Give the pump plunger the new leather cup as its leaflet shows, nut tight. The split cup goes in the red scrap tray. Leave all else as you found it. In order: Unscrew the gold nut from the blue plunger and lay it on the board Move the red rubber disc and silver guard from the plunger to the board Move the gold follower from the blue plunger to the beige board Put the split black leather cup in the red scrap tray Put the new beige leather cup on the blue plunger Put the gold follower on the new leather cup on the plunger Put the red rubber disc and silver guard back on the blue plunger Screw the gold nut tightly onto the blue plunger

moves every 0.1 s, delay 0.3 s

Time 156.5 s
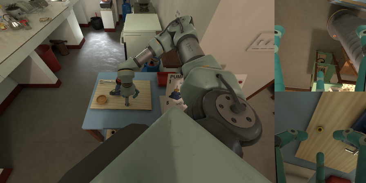C552 R486640346500600500507500600060t500462641i533519642m467519643e544545362 L392556267500600500574500567142t500582647i571459647m429459647e375508199 E459553

R482463542500490499500
R477478555500490499500
R473490562500490500500
R472497563500490500500
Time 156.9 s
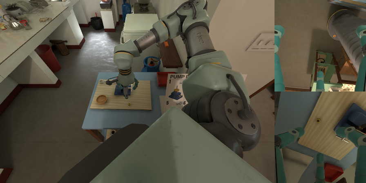C552 R485620348499600500501500600072t500456647i538522646m462522646e548533361 L392556267500600500574500567142t500582647i571459647m429459647e375508199 E459553

R476510553500491500500
R483522540500492500500
R491531523
R496532511501497501500
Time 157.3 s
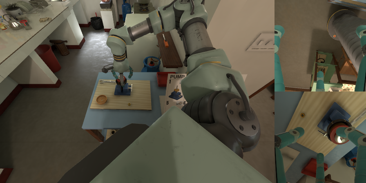C552 R477615365500600500491500600072t500456646i538522646m462522647e543530361 L392556267500600500574500567142t500582647i571459647m429459647e375508199 E459553

R500526503
R501519500
hold
hold
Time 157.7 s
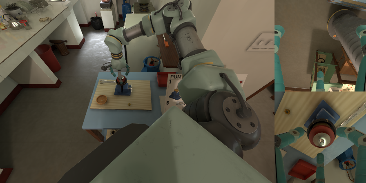C552 R472623375501600499484501599072t500456646i538522646m462522647e536535361 L392556267500600500574500567142t500582647i571459647m429459647e375508199 E459553

R500501499
hold
hold
hold
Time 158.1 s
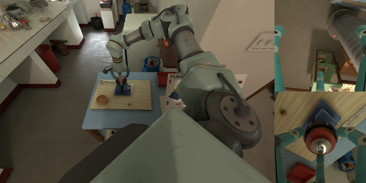C552 R472627376500600500484500599072t500456646i538522646m462522647e535538362 L392556267500600500574500567142t500582647i571459647m429459647e375508199 E459553

Rt500504495i496498495m504498495
Rt500509492i490494487m510494487
Rt500511488
Rt500507496i497498499m503498499
Rt500503501i497498503m504498503
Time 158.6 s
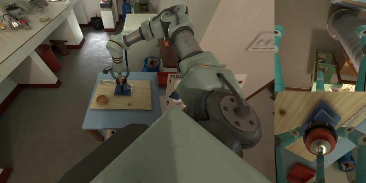C552 R472628376500600500484500599072t500456646i538522646m462522646e535538362 L392556267500600500574500567142t500582647i571459647m429459647e375508199 E459553

Ri496498503m505497503
Rt500502500i494497498m507496498
R501496499t500503498
R501492498
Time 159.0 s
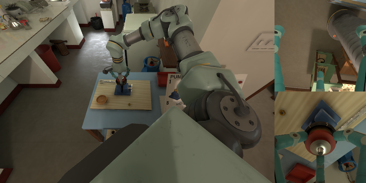C552 R472628376500600500484500599055t500465639i530518639m469518639e535538362 L392556267500600500574500567142t500582647i571459647m429459647e375508199 E459553

R501479498
R501465496
R504456489m506497497
R509456478
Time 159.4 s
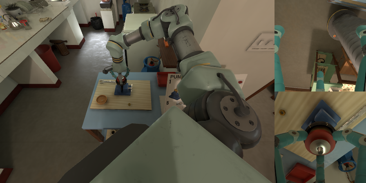C552 R472627376500600500484500599053t500465639i529517639m470517639e535538362 L392556267500600500574500567142t500582647i571459647m429459647e375508199 E459553

R517467462e519478496
R523480449t500503499e522483496
R527494440
R528506437
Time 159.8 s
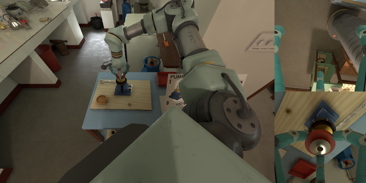C552 R473617373500600500484500599053t500465639i529517639m470518639e539532361 L392556267500600500574500567142t500582647i571459647m429459647e375508199 E459553

R525521442
R521535452
R515550467
R509561481e491545506
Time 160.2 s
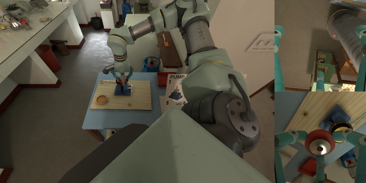C552 R480614358500600501484499599053t500465639i529517639m470517639e546528360 L392556267500600500574500567142t500582647i571459647m429459647e375509199 E459553

R505568491e490551506
R502570496
R502567498
R501559498i494499497
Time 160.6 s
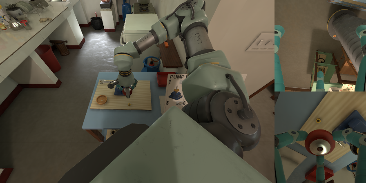C552 R485624347500600500484500599053t500465639i529517639m470517638e546536361 L392556267500600500574500567142t500582647i571459647m429459647e375509199 E459553

R502546497
R501530497
R501516498
hold
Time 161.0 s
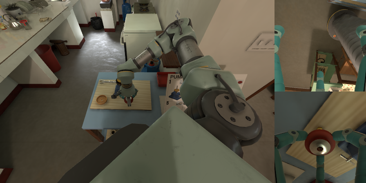C552 R486647346500600500484500599053t500465639i529517638m470517638e543550362 L392556267500600500574500567142t500582647i571459647m429459647e375508199 E459553

hold
hold
hold
R500501499
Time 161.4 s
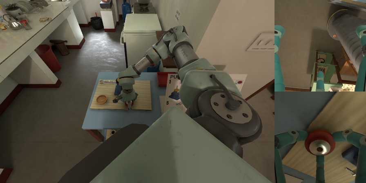C552 R486655346500600500484500599053t500465639i529517637m470517638e541555362 L392556267500600500574500567142t500582647i571459647m429459647e375509199 E459553

R500503499
R500505499
R501505499
R501505499
R501504499
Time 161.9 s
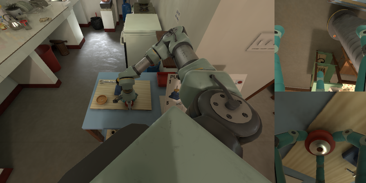C552 R486655346500600500484500599053t500465639i529517637m470517638e541556362 L392556267500600500574500567142t500582647i571459647m429459647e375509199 E459553

hold
hold
hold
R501499499
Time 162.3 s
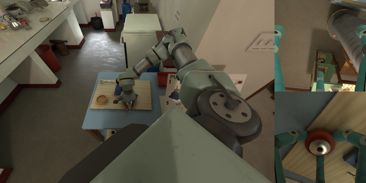C552 R486657346500600500484500599053t500465639i529517637m470517638e541557362 L392556267500600500574500567142t500582647i571459647m429459647e375509199 E459553

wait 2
Rt500501500i498499500m503498499
Rt500500501i499500500m501500500
Rt500499501i501501502m499501502
Rt500498503i502502504m498502504
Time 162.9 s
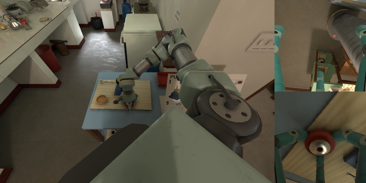C552 R486658346500600500484500599053t500465639i529517637m470517638e541558362 L392556267500600500574500567142t500582647i571459647m429459647e375509199 E459553

Rt500497504i503502505m497502505
Rm498501503
Rt500498502
hold
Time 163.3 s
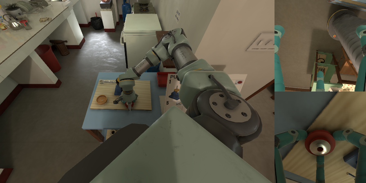C552 R486658346500600500484500599058t500463641i531519640m468519641e541557362 L392556267500600500574500567142t500582647i571459647m429459647e375509199 E459553

Rm498501501
Ri501500501m497501501
R501499499i502500501
R501498499
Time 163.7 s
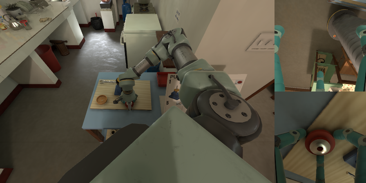C552 R486658346500600500484500599060t500460644i532519643m468518643e541557362 L392556267500600500574500567142t500582647i571459647m429459647e375509199 E459553

R501496499m497502502
R501492499
R500486499
R500477499m500500499
R500467499i501501500
R501456499t500499499
R501445499i502501500
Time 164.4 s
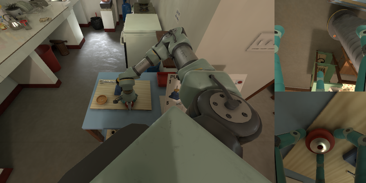C552 R486656346500600500484500599063t500460644i533519644m465520644e541556362 L392556267500600500574500567142t500582647i571459647m429459647e375509199 E459553

R502436499
R502431499
R501429500
R497435507
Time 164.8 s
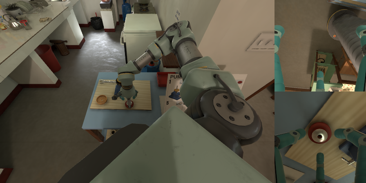C552 R486647346500600500484500599064t500460644i534520644m465520643e544549362 L392556267500600500574500567142t500582647i571459647m429459647e375509199 E459553

R491444521
R484459537
R479474551
R475486559
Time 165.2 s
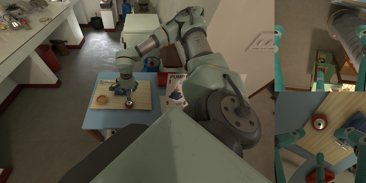C552 R486625346499600500484500599065t500459643i535520644m465520643e549538361 L392556267500600500574500567142t500582647i571459647m429459647e375509199 E459553

R473494562e469497502
R476505556
R481518544
R487528528
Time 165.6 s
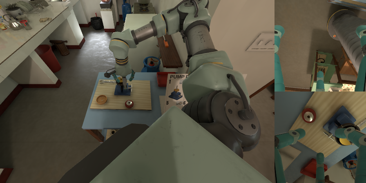C552 R480615359500600500484500599065t500459643i535520644m465520643e547532361 L392556267500600500574500567142t500582647i571459647m429459647e375509199 E459553

R493531515
R497527506
R500520502
R501513500
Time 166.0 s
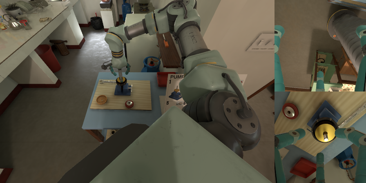C552 R473619374500600499484501599065t500459643i535520644m465520643e539534361 L392556267500600500574500567142t500582647i571459647m429459647e375509199 E459553

hold
hold
hold
hold
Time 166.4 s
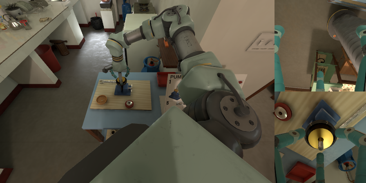C552 R473626376500600500484500599065t500459643i535520644m465520643e536539362 L392556267500600500574500567142t500582647i571459647m429459647e375509199 E459553

Rt500503497i497499496m502499496
R501501499t500502500i498499500m502499500
R501503499t500505499i494497499m506497499
R500505499t500501498i501500500m500501500
R500505499t500503498i497498498m503498498
R500506499t500504498i495497497m505497497
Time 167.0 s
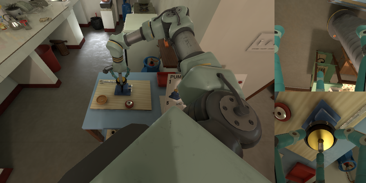C552 R473627376500600500484500599061t500461642i533519641m467519641e536539362 L392556267500600500574500567142t500582647i571459647m429459647e375509199 E459553

R501506499
R501506499t500498500i502501500m497501500
R501498499t500499500i501500500m499500500
R501498499t500501500i497498499m503498499
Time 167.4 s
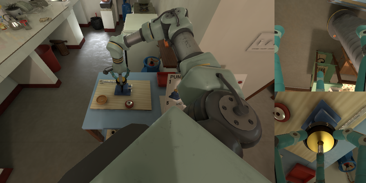C552 R472629376500600500484500599054t500464640i530517641m470517640e536540362 L392556267500600500574500567142t500582647i571459647m429459647e375509199 E459553

Rt500503499i496498498m504498498
Rt500503498i496498497m504498497
hold
hold
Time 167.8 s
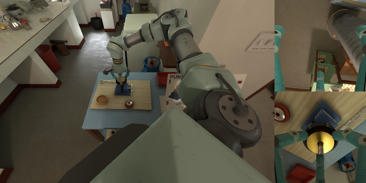C552 R472629376500600500484500599052t500465639i530517640m471517640e536541362 L392556267500600500574500567142t500582647i571459647m429459647e375509199 E459553

R501499498t500503498i496498498m504498498
R501501499t500507497i491495496m508495496
R501503499t500509497i489494495m511493495
R500503499t500508497i489493494m511493494
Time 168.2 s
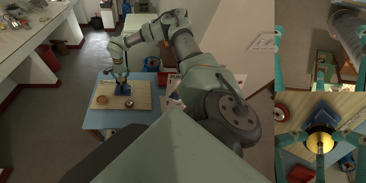C552 R473630376500600500484500599049t500466638i528516638m472516638e536541362 L392556267500600500574500567142t500582647i571459647m429459647e375509199 E459553

R500504499t500508496i489494494
hold
Ri490495495
hold
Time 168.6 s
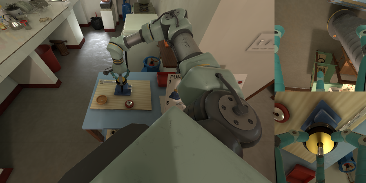C552 R472630376500600500484500599047t500468637i527515637m473516637e536541362 L392556267500600500574500567142t500582647i571459647m429459647e375509199 E459553

hold
R501500499
R501497499
R501493498
R501488498
R501477498
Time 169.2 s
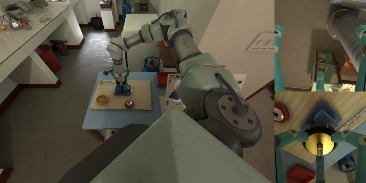C552 R472631376500600500484500599047t500467636i527515636m473515636e535541362 L392556267500600500574500567142t500582647i571459647m429459647e375509199 E459553

R501466499
R501458499
R502455499
R511456501i491495497
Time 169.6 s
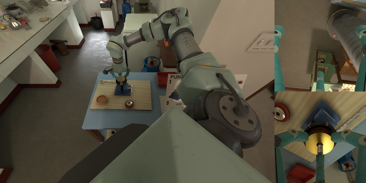C552 R473627376500600500484500599047t500467637i527515636m473516636e536540362 L392556267500600500574500567142t500582647i571459647m429459647e375508199 E459553

R524461505
R541471512
R555482518
R565492521
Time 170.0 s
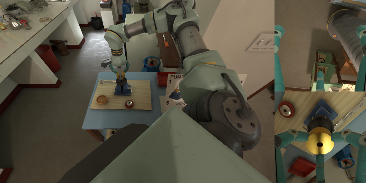C552 R474615376500600500484500599047t500467637i527515636m473516636e539533361 L392556267500600500574500567142t500582647i571459647m429459647e375509199 E459553

R570497521
R571503520e553514490
R569510519
R560525517
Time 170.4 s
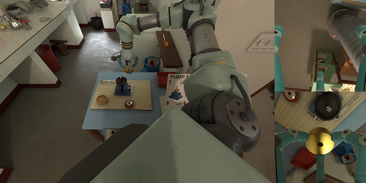C552 R489610382500600500484500599047t500468637i527515637m473516636e552530360 L392556267500600500574500567142t500582647i571459647m429459647e375509199 E459553

R548540514
R531554509
R517561504i490494496m509493496
R507566501
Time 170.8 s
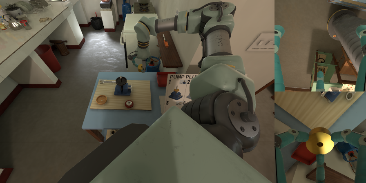C552 R508614388499600500484500599047t500468637i527515637m473516636e568535356 L392556267500600500574500567142t500582647i571459647m429459647e375509199 E459553

R501567498
R500564497
R499558497
R500547497
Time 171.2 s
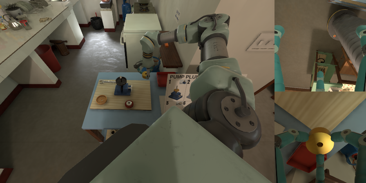C552 R514633390500600500484500599047t500467637i527515637m473515636e570543356 L392556267500600500574500567142t500582647i571459647m429459647e375509199 E459553

R500535498
R500522498
R500513498
hold
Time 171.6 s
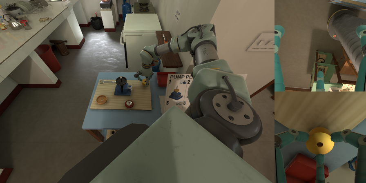C552 R514651390500600500484500599047t500467637i527515637m473515636e565552358 L392556267500600500574500567142t500582647i571459647m429459647e375509199 E459553

hold
hold
hold
hold
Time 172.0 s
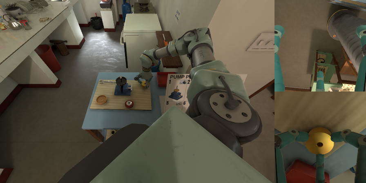C552 R514656390500600500484500599047t500467637i527515637m473515636e563555358 L392556267500600500574500567142t500582647i571459647m429459647e375509199 E459553

hold
R499498498
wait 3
R500497498
hold
hold
Rt500508496i494496498m508495497
Rt500502499i498499499m503498499
R500496498t500499501i500500501m499500501
R501494499t500497503i501501503m498501503
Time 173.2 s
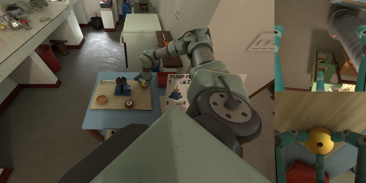C552 R514656390500600500484500599047t500467637i527515637m473515636e563555359 L392556267500600500574500567142t500582647i571459647m429459647e375509199 E459553

R501491499t500497504i502501505m497501505
R501487499t500496505i503502506m497502506
R501480498t500488508i511507507m489506507
R500472498t500483506i516509505m485509505
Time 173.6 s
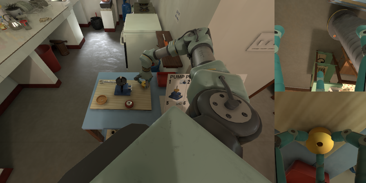C552 R514656390500600500484500599051t500466638i528516638m471516638e563555359 L392556267500600500574500567142t500582647i571459647m429459647e375509199 E459553

R500459498i514508503
R500448497
R499438498e511471496
R498432498i502501500e510470496
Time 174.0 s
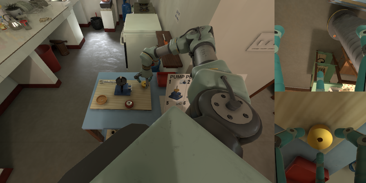C552 R514651390500600500484500599073t500454647i537522646m461522646e565553358 L392556267500600500574500567142t500582647i571459647m429459647e375509199 E459553

R496429498m499501500e507468496
R493430497
R480442492
R464458486
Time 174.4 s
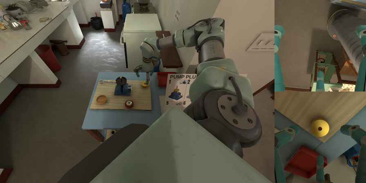C552 R514637390500600500484500599090t500446647i546526647m454526647e569545357 L392556267500600500574500567142t500582647i571459647m429459647e375509199 E459553

R448475481
R439488478
R434495477
R433499476
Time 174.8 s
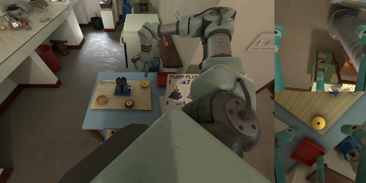C552 R511618389499600500484500599091t500446647i546527647m454527647e569537356 L392556267500600500574500567142t500582647i571459647m429459647e375509199 E459553

R433503476
R436507477
R450519481
R466531487
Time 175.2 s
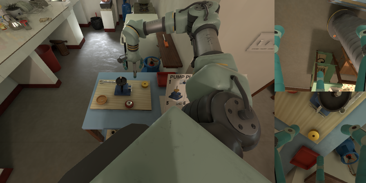C552 R491614382500600500484500599091t500446647i546527647m454527647e555535360 L392556267500600500574500567142t500582647i571459647m429459647e375509199 E459553

R483537492
R493537496
R499529498
R501520499
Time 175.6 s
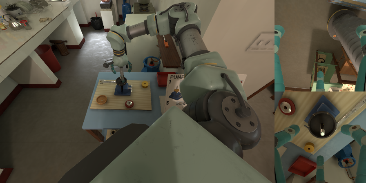C552 R474619376500600500484500599091t500446647i546527647m454527647e540537362 L392556267500600500574500567142t500582647i571459647m429459647e375509199 E459553

R501511499
hold
hold
hold
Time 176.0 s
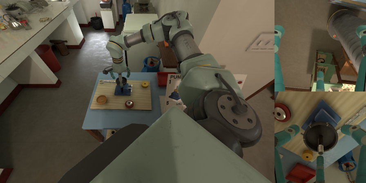C552 R472629375500600500484500599091t500446647i546527647m454527647e537543362 L392556267500600500574500567142t500582647i571459647m429459647e375509199 E459553

hold
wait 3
R501499499
hold
hold
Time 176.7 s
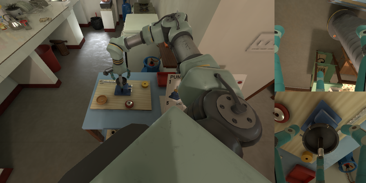C552 R472631376500600500484500599091t500446647i546527647m454527647e537544362 L392556267500600500574500567142t500582647i571459647m429459647e375509199 E459553

Rt500508500i493496500m507496500
Rt500511498i490494497m511494497
Rt500511496i490494496m511494496
Rt500511492i491495492m509495492
Rt500503501i496498501m504498502
Rt500506502i491495502m508495502
R501498499t500510502i486492501m514492501
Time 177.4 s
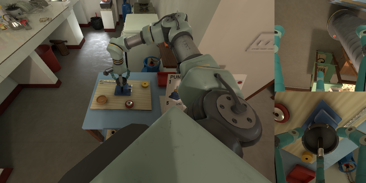C552 R472631376500600500484500599071t500457644i538522644m463521644e537544362 L392556267500600500574500567142t500582647i571459647m429459647e375509199 E459553

hold
R501497499i486492497
R501494499t500510498
R501487499
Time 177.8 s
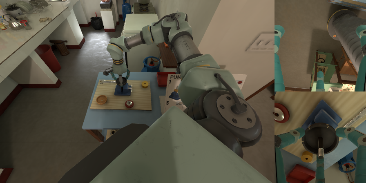C552 R472631376500600500484500599068t500458646i537521646m463521646e537544362 L392556267500600500574500567142t500582647i571459647m429459647e375509199 E459553

R501479499
R501466499
R502451499
R511444501500504500500
